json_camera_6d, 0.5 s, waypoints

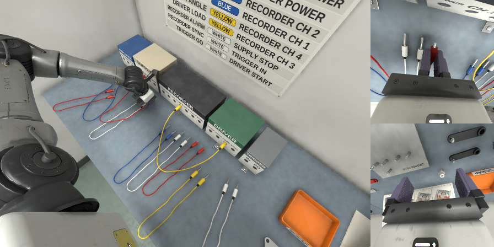R 437 508 358, 0 47 88, -64 -67 36, 94. L -168 -108 776, 14 33 93, 71 62 -33, 12. Base. Head 50 62. Camera 1512, 0 -47 -88
{"right": {"position": [0.437, 0.508, 0.358], "rotation": [-0.764, 0.569, -0.304, -0.645, -0.674, 0.361], "gripper": 0.094}, "left": {"position": [-0.168, -0.108, 0.776], "rotation": [0.690, -0.709, 0.143, 0.709, 0.624, -0.328], "gripper": 0.012}, "base": [0.000, 0.000, 0.000], "head": [0.871, 1.081]}

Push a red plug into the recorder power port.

{"right": {"position": [0.437, 0.508, 0.358], "rotation": [-0.764, 0.569, -0.304, -0.645, -0.674, 0.360], "gripper": 0.094}, "left": {"position": [-0.163, -0.113, 0.778], "rotation": [0.690, -0.709, 0.142, 0.709, 0.624, -0.329], "gripper": 0.000}, "base": [0.000, 0.000, 0.000], "head": [0.871, 1.081]}
